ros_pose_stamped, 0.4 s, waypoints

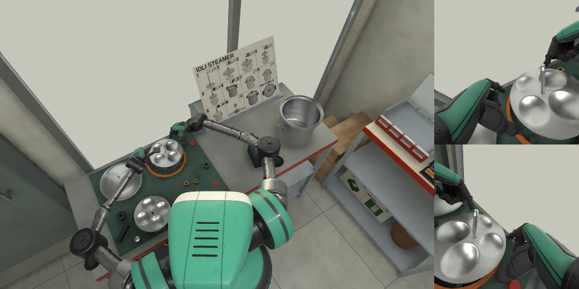R 651 -134 76, -8 24 -97, 93 36 2, 58, tips 15 -5 125, 15 94 127, 6 43 72, -10 40 64, -21 39 58. L 623 35 76, 3 -26 -96, -100 -2 -2, 55, tips 21 -1 126, 15 -98 125, 7 -43 74, -10 -40 66, -21 -39 59. Base. Camera -116 91 1252, 46 -28 -84, -52 -86 0
right_pose: {position: {x: 0.6514, y: -0.1336, z: 0.0764}, orientation: {x: -0.562, y: -0.817, z: -0.079, w: 0.101}}
right_gripper: {position: 0.0585}
right_thumb: {thumb_x: 0.0153, thumb_y: -0.0047, thumb_z: 0.1247}
right_index: {index_x: 0.0150, index_y: 0.0941, index_z: 0.1269}
right_middle: {middle_x: 0.0062, middle_y: 0.0434, middle_z: 0.0724}
right_ring: {ring_x: -0.0099, ring_y: 0.0400, ring_z: 0.0643}
right_little: {little_x: -0.0210, little_y: 0.0389, little_z: 0.0582}
left_pose: {position: {x: 0.6225, y: 0.0348, z: 0.0762}, orientation: {x: 0.708, y: -0.693, z: 0.103, w: 0.086}}
left_gripper: {position: 0.0552}
left_thumb: {thumb_x: 0.0215, thumb_y: -0.0007, thumb_z: 0.1256}
left_index: {index_x: 0.0152, index_y: -0.0982, index_z: 0.1253}
left_middle: {middle_x: 0.0067, middle_y: -0.0435, middle_z: 0.0740}
left_ring: {ring_x: -0.0098, ring_y: -0.0400, ring_z: 0.0659}
left_little: {little_x: -0.0211, little_y: -0.0389, little_z: 0.0594}
base: {forward: 0.0000, left: 0.0000, turn_left: 0.000}

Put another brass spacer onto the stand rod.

right_pose: {position: {x: 0.6523, y: -0.1377, z: 0.0830}, orientation: {x: -0.562, y: -0.817, z: -0.079, w: 0.100}}
right_gripper: {position: 0.0583}
right_thumb: {thumb_x: 0.0156, thumb_y: -0.0046, thumb_z: 0.1248}
right_index: {index_x: 0.0155, index_y: 0.0983, index_z: 0.1257}
right_middle: {middle_x: 0.0062, middle_y: 0.0434, middle_z: 0.0723}
right_ring: {ring_x: -0.0100, ring_y: 0.0401, ring_z: 0.0642}
right_little: {little_x: -0.0215, little_y: 0.0389, little_z: 0.0588}
left_pose: {position: {x: 0.6223, y: 0.0389, z: 0.0828}, orientation: {x: 0.709, y: -0.693, z: 0.103, w: 0.086}}
left_gripper: {position: 0.0606}
left_thumb: {thumb_x: 0.0155, thumb_y: 0.0043, thumb_z: 0.1246}
left_index: {index_x: 0.0152, index_y: -0.0983, index_z: 0.1254}
left_middle: {middle_x: 0.0067, middle_y: -0.0435, middle_z: 0.0741}
left_ring: {ring_x: -0.0099, ring_y: -0.0399, ring_z: 0.0659}
left_little: {little_x: -0.0208, little_y: -0.0389, little_z: 0.0595}
